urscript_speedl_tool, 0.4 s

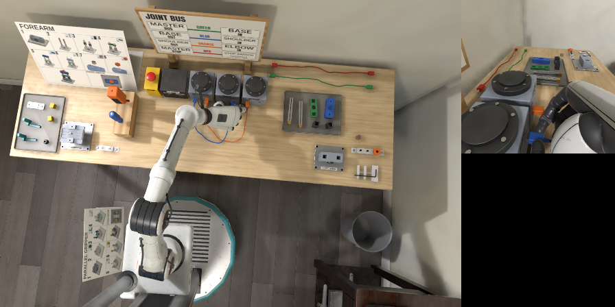R 11 1368 409, 16 84 51, 96 -2 -27, 1, tips 22 50 154, 26 81 157, 9 64 89, -15 61 79, -31 60 72. Base. Camera 2205, 0 99 14, 100 0 0

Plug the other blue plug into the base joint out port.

speedl(in_tool([0.002, 0.000, 0.003, 0.00, 0.00, 0.00]), a=5)
rq_move(255)
set_thumb([-0.004, -0.001, -0.003])
set_index([0.000, 0.000, 0.000])
set_middle([0.000, 0.000, 0.000])
set_ring([0.000, 0.000, 0.000])
set_little([0.000, 0.000, 0.000])
set_base([0.000, 0.000, 0.000])
